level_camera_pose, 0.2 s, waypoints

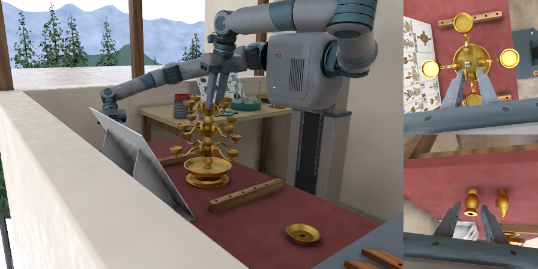R -379 417 1359, 25 71 -66, 93 0 36, 46. L 41 182 1047, -15 97 20, 81 0 59, 28. Base. Camera 463, 0 26 96, 100 -1 0
R405604590525571434593500536046 L510545512485597520581500559028 B500500500

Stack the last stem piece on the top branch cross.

R405606590525571434593500536046 L511542511485597520581500559028
